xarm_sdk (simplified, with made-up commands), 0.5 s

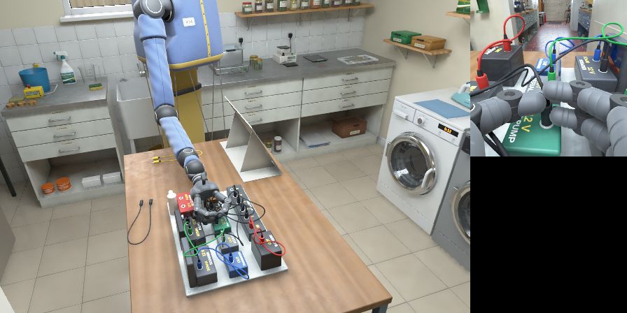R 1057 -592 83, 93 -31 -22, -33 -94 -8, 0, tips 0 -14 159, 15 3 160, -15 12 161. Base. Camera 1839 -1127 871, -68 55 -50, 64 77 -3
arm.set_servo_cartesian([1056.5, -592.1, 83.4, -161.1, -76.5, -37.7])
arm.set_gripper_position(0)
arm.move_thumb(0.0, -14.5, 159.1)
arm.move_index(15.2, 3.2, 159.6)
arm.move_middle(-15.2, 12.2, 161.0)
base.move(0.0, 0.0, 0.0)

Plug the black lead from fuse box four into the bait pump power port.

arm.set_servo_cartesian([1040.3, -587.4, 100.6, -160.1, -76.5, -38.8])
arm.set_gripper_position(121)
arm.move_thumb(0.0, -23.0, 159.0)
arm.move_index(15.2, 19.7, 160.4)
arm.move_middle(-15.2, 21.5, 159.8)
base.move(0.0, -0.1, 0.0)
